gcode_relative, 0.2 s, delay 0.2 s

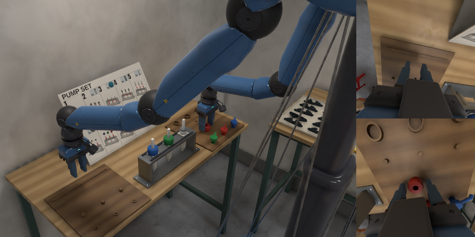R 456 -202 833, 0 0 -100, 0 -100 0, 54. L 573 394 887, 0 0 -100, 0 -100 0, 30. Base. Camera -261 859 1710, 53 -64 -55, -76 -65 2

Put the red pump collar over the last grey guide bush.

G4 P0
